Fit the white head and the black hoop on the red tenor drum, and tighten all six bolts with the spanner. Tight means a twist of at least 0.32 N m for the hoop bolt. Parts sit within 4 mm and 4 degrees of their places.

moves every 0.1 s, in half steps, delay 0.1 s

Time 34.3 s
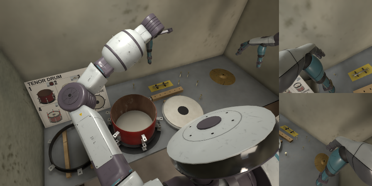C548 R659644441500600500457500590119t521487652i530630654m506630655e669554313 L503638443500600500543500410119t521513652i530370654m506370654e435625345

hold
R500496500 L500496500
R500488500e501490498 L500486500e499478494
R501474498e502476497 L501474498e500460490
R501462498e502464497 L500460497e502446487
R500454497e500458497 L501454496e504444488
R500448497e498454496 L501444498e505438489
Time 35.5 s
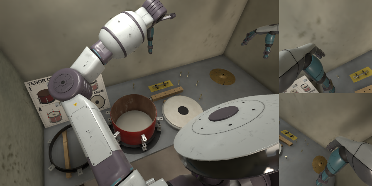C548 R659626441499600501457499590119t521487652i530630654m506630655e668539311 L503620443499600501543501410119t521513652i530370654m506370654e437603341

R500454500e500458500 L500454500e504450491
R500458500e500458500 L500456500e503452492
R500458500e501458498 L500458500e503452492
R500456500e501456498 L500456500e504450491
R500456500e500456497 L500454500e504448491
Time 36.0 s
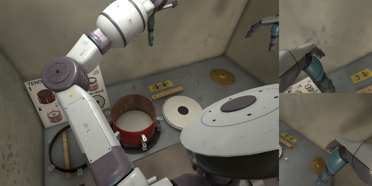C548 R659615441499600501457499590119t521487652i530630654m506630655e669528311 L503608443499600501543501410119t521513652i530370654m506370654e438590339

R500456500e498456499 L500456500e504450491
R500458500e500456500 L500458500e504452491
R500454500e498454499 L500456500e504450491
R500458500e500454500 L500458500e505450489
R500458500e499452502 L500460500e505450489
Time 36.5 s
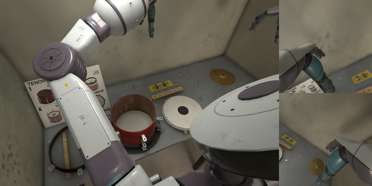C548 R659603441499600501457499590119t521487652i530630654m506630655e668516311 L503596443499600501543501410119t521513652i530370654m506370654e440576336

R500462500e499452504 L499462502e504450488
R499470502e501454506 L499470502e504454488
R499484502e501464508 L499486502e503466490
R499496502498500499500e499480509 L499498502498500499500e501484496
R500502503 L498508503e497496500
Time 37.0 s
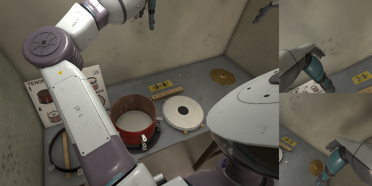C548 R659594441499600501457499590119t521487652i530630654m506630655e669505312 L503588443499600501543501410119t521513652i530370654m506370654e441564334

Le500500500
hold
R500496497
hold
L501496498 B496498506
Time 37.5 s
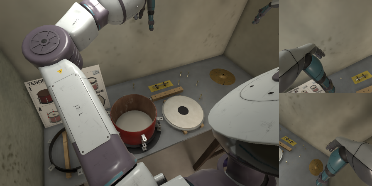C548 R659595442500600500457500590119t521487652i530630654m506630655e668504313 L503589443500600500543500410119t521513652i530370654m506370654e441564334

B486495519
B474489537
B463484553
B456481563
B452479568
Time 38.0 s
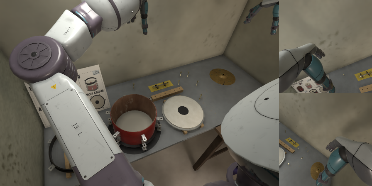C548 R647595444500600499449501586119t521487652i530630654m506630655e669504316 L492590431500600499551499414119t521513652i530370654m506370654e441564315

B453479567
B457481562
B465485551
B475489536
B488494519
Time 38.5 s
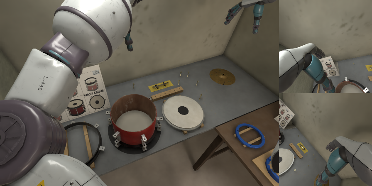C548 R623594442500600500431500572119t521487652i530630654m506630655e671504323 L474588394500600500569500428119t521513652i530370654m506370654e449564271

hold
hold
hold
hold
hold
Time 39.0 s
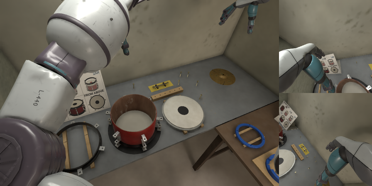C548 R618595442500600500429500570119t521487652i530630654m506630655e671504325 L471589389500600500571500430119t521513652i530370654m506370654e451564265

hold
hold
hold
hold
hold
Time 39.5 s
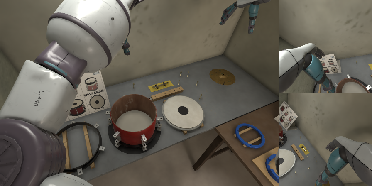C548 R618594442500600500429500570119t521487652i530630654m506630655e671504324 L471588389500600500571500430119t521513652i530370654m506370654e451564265

E496500
E476498
E444494
E413491
E396490
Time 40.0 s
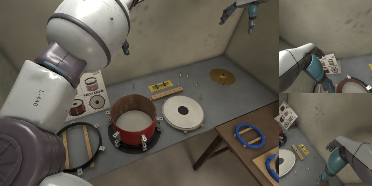C548 R618594442500600500429500570119t521487652i530630654m506630655e671504325 L471589389500600500571500430119t521513652i530370654m506370654e451564265

E401491
E427493
hold
hold
hold
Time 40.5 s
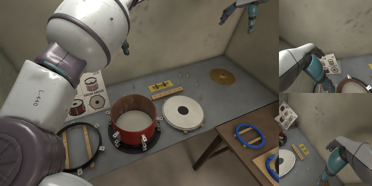C548 R618595442500600500429500570119t521487652i530630654m506630655e671504325 L471589389500600500571500430119t521513652i530370654m506370654e451564265

hold
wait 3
R500500500
R499502502501500503500
R498506504506500507500
R498508508508502510500e525512498
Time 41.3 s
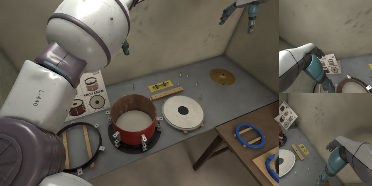C548 R618595442499600500429499570119t521487652i530630654m506630655e672504325 L471589389500600500571500430119t521513652i530370654m506370654e451564265

R499510511510504516500e529516498
R498514514513504519500e540524499
R497518516517506521500e554534498
R499520517519510522500e561542497
R499522517518514524500e564548499
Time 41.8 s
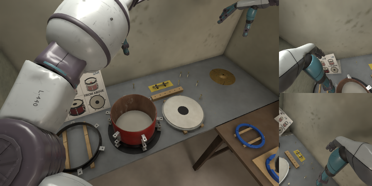C548 R617598446485598511432482571119t521486652i530630654m506630655e681510324 L471589389500600500571500430119t521513652i530370654m506370654e451564265

R499528517518516524500e567556503
R499532517518518524500e571564504
R500540515517522521500e570572506
R499548511514526517500
R498556504508526515500e563580512
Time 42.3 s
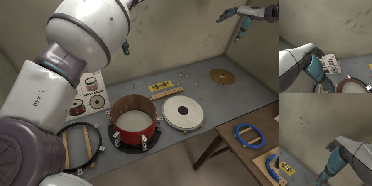C548 R616605451469591529450459576119t521486652i530630654m506630655e698525325 L471589389500600500571500430119t521513652i530370654m506370654e451564265

R494564495502526510500e559584516
R490574484497526505500e552588520
R484580473491524500500e543588522
R478582461486522496500e535586525
R473584450482518492500e527580528
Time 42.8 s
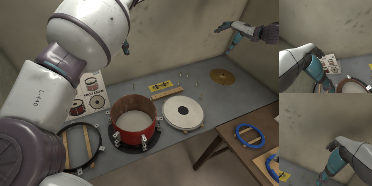C548 R614622449469588537472455585119t521486652i530630654m506630654e713547330 L471589389500600500571500430119t521513652i530370654m506370654e451564265

R466582440481512489500e519576531
R464580430478508485500e512572532
R462572425476504485500e505566533
R463562423475498482500e500560533 L500500500
R466554422475494482500e496552531
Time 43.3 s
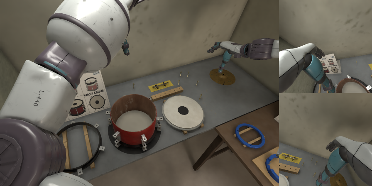C548 R606644432482596523479473594119t521486652i530630654m506630655e717567337 L471589389500600500571500430119t521513652i530370654m506370654e451564265

R471546425477494483500e495548529
R474536433482492483500e494542526
R479528442484492486500e494532522
R484522453488492488500e493526519
R490512464491494491500e497518512
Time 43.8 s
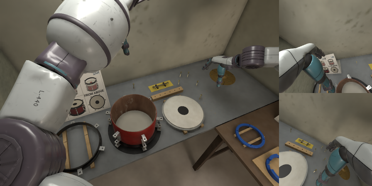C548 R599655413495600505471494595119t521486652i530630654m506630655e716579344 L471589389500600500571500430119t521513652i530370654m506370654e451564265

R493508477492496494500e495514511
hold
hold
hold
hold
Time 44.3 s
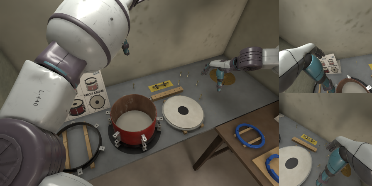C548 R598657407500600500467500595119t521486652i530630654m506630654e716582346 L471589389500600500571500430119t521513652i530370654m506370654e451564265

L502502501
L505506503502500496500
L510514507502500492500
L515522509504498486500e496510500
L525532514505498480500e497512503
L533540515506496474500e494516499
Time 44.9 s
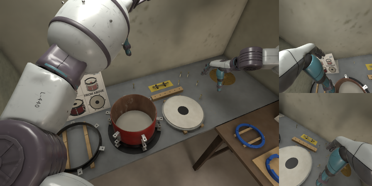C548 R598657407500600500467500595119t521486652i530630654m506630654e716582346 L473591390505600501572497430119t521513652i530370654m506370654e451565265

L541546517506494468500e493522501
L549550518506494463500e491528500
R500500500 L554552521507492457500e490534502
L561558520508488451500e487544500
L568554520506484443500e486546498
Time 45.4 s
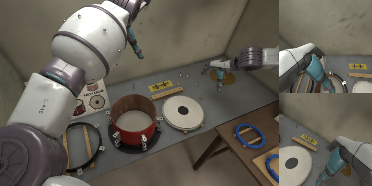C548 R598657407500600500467500595119t521486652i530630654m506630654e716582346 L486603395534594508572479433119t521514652i530370654m506370654e449571266

L572552520505480436500e486550498
L572550520501476432500e487552499
L572542520497472426500e488554497
L572538520493468420500e488558497
L568530520489462415500e487562494
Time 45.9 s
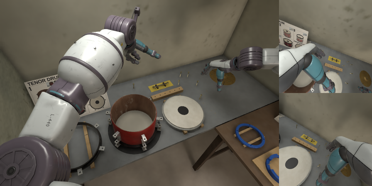C548 R598657407500600500467500595119t521486652i530630654m506630654e716582346 L506615401576561521561442446119t521514652i530370654m506370654e446584266

L560512523487460410500e488560492
L554488527484458407500e492554494
L546466530480456405500e495546496
L537446530477456403500e497540497
L525432531476458400500e497534497
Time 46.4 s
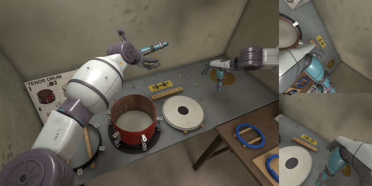C548 R598657407500600500467500595119t521486652i530630654m506630654e716582346 L522612410587496549512405471119t521514652i530370654m506370654e444597265

L510428531471460396500e498530499
L495434531467460394500e500530500
L481444531464462393500e502528501
L477460527460466391500
L475480526458468390500
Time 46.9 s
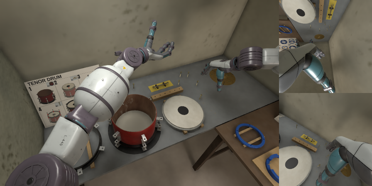C548 R598657407500600500467500595119t521486652i530630654m506630654e716582346 L523595418542455579442420485119t521514652i530370654m506370654e444604265

L478494523457468394500
L484512519457470398500
L491524514457472403500
L498542508458472405500e512514517
L507550503459472413500e513504519
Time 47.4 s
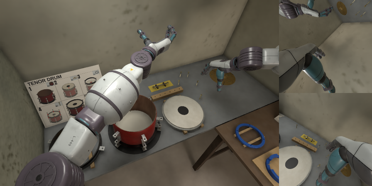C548 R598657407500600500467500595119t521486652i530630654m506630654e716582346 L515594425480481596402494479119t521514652i530370654m506370654e446608268

L515560496459472417500e515502520
L519566487459470422500e515500520
L523570480459468426500e515498520
L526578472460466430500e515498520
L527576466459466437500e515496520
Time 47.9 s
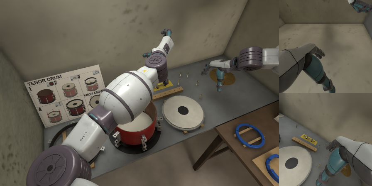C548 R598657407500600500467500595119t521486652i530630654m506630654e716582346 L517614423464546582436551443119t521514652i530370654m506370654e450609273

L530576459461466442500e517494521
L531574453463464447500e514494517
L528568449464464455500e514494517
L528564445464464459500e514494517
L526558444466464464500e514494517
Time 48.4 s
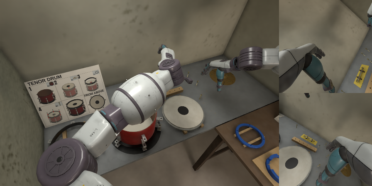C548 R598657407500600500467500595119t521486652i530630654m506630654e716582346 L524633412476582553482550415119t521514652i530370654m506370654e453609277

L526552444469466472500e514492517
L523548445471468478500e513494515
L521540446472470480500e513494515
L517534449474474484500e510494511
L516530452479476488500e510496511
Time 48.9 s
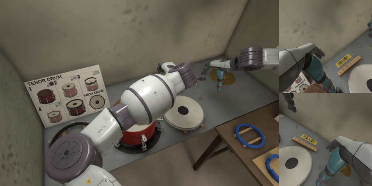C548 R598657407500600500467500595119t521486652i530630654m506630654e716582346 L532649395492598520524522405119t521514652i530370654m506370654e456609281

L511524457482478492500e508494510
L509520462483482494500e508494510
L507516470485486495500e507496508
L506510477488488497500e506496505
L506508483492492498500e505498504
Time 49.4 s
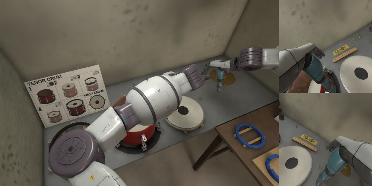C548 R598657407500600500467500595119t521486652i530630654m506630654e716582346 L535656383499600504543504410119t521514652i530370654m506370654e458608282

L502504490496496500500e503498503
L502502496498498499500e501498503
hold
hold
hold
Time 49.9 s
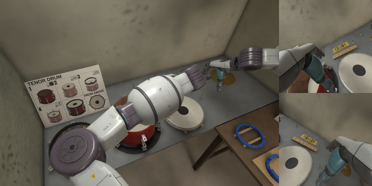C548 R598657407500600500467500595119t521486652i530630654m506630654e716582346 L536657380500600500547500412119t521514652i530370654m506370654e458608283

R500532500 L500530500
R498564499 L500564500
R498594499 L497594501e503548497
R499604502 L497604503e503552495
R500606500 L500604500e505556494
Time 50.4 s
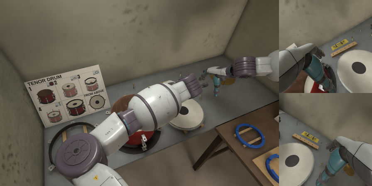C548 R598671407500600499467501595119t521486652i530630654m506630654e714583349 L536671380500600500547500412119t521514652i530370654m506370654e459614283

R500598500 L501600498e507556494
R500584500 L501584498e507546494
R501576498 L499576497e507542494
R500562500 L501562498e507534494
R500550500 L501550498e506528496
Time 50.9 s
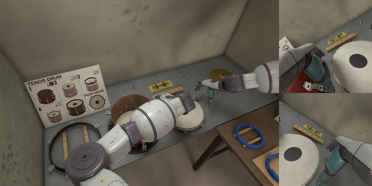C548 R598694407500600499467500595119t521486652i530630654m506630654e709590356 L536694380500600500547500412119t521514652i530370654m506370654e460627281

R500530500 L500530500
hold
L500500500
hold
R500502500 L501504498
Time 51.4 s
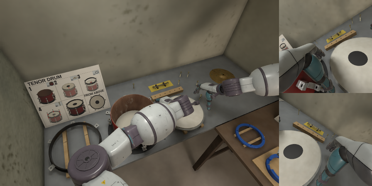C548 R598700407500600500467500595119t521486652i530630654m506630654e708593358 L536700380500600500547500412119t521514652i530370654m506370654e461631281

R500518500 L500518500
R501534498 L502534501
R503538499 L502538501
R504532502 L501532503
R502526501 L500528500e504508500
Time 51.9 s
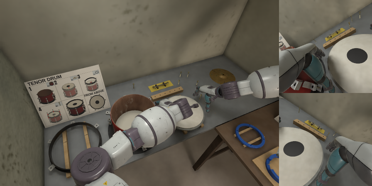C548 R598706407500600500467500595119t521486652i530630654m506630654e706595360 L536706380500600500547500412119t521514652i530370654m506370654e462635280

R500526500 L501526498
R500526500 L498524499
R501526498 L498526499
R500516500 L497516501
L500506500
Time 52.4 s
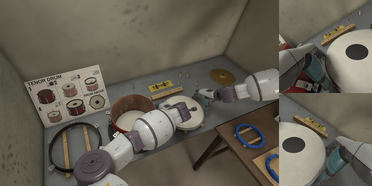C548 R598713407500600500467500595119t521486652i530630654m506630654e704598362 L536713380500600500547500412119t521514652i530370654m506370654e463638280

hold
hold
Rt500503501i500497501m500496500 Lt500497501i500503501m500504500
Rt500506501i500493501m500493500 Lt500494501i500507501m500507500
Rt500510501i500490501m500490500 Lt500490501i500510501m500510500
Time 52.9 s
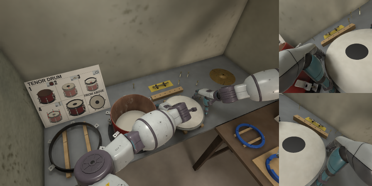C548 R598713407500600500467500595119t521487652i530629654m506630654e704598362 L536713380500600500547500412119t521513652i530371654m506370654e463638280

Rt500511501i500490500m500489500 Lt500489501i500510500m500511500
Rt500511500i500490500m500489500 Lt500489500i500510500m500511500
Rt500511500i500490500m500489500 Lt500489500i500510500m500511500
Rt501511500i500488500m500489500 Lt500489500i500511500m500511500
Rt501511500i500488500m500489500 Lt501488500i500512500m500511500
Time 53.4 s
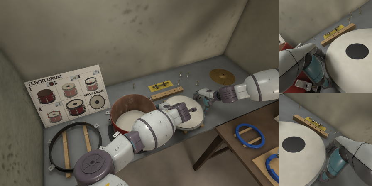C548 R598713407500600500468500595089t520503653i529613655m506612654e704598362 L536713380500600500547500412090t520497653i529387655m506388654e463638280

Rt502512500i500488500m500489500 Lt502488500i501512500m500511500
Rt502511500i501488500m500489500 Lt502489500i501512500m500511500
Rt503511500i501488500m500495500 Lt503489500i501512500m500505500
R496490498t503510500m500495500 L505490503t503490500m500505500
R497472497t504505501i501497500m500499500 L505472503t504496501i501503500m500501500
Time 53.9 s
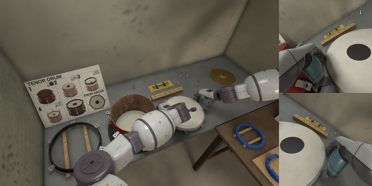C548 R599713407500600500468500595068t518512653i529603655m506597655e704598362 L535713380500600500547500412068t517488653i529397655m506403654e463638280

R495452496t504509500i501495499m500497499 L506452501t504492500i501505499m500504499e496472509
R495438496t504513499i501492499m500496499 L506438501t505488499i501508499m500504499e493464510
R495424497t504512499 L506424501e493458510
R494410499t504512500i501490500m500497500 L506410501t505488500i500510500m500503500e494452508
R492400498t505510500i501490500m500498500 L508398502t505489500i500510500e493446510
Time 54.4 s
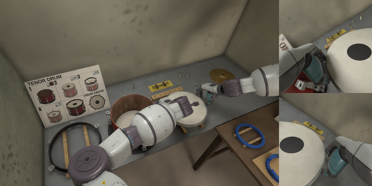C548 R599698408500600500468500595054t517521652i529599654m506593654e708592358 L535699380500600500547500412058t517481652i529399654m506408654e461632280

R493398497t505509500i501491500 L510396502t505490500i501510500e498444514
R490398493t504506499m499500500 L504398500t505489499i501510499e494446508
R479398493t504504499i501493499m500501500 L495396497e488444501
R457414484t504502500i501495499m500502500 L472414489t506491499m500499500e476452485
R430442476t505501501m500502501 L445440481t506494500i501508500e460466462
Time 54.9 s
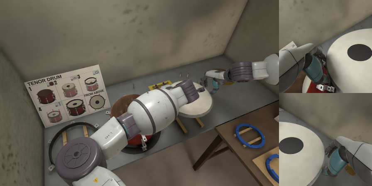C548 R598675407500600500468500595049t517524652i529596655m506592654e713584351 L534675380500600500547500412052t516478652i529402654m506409654e458617281

R406466470t505500501i501497500m500502501 L422464477t506498500i501506500m500498500e452478442
R395486465 L412486472t506499501i501504500e448490432
R393494464t505500500i501498500m500501500 L408496470t506500501m500498501e450494428
R396498463 L411500469t506500501i501503500e452498427
R395496464t505499500 L412496470t506500500i501502500e457496427
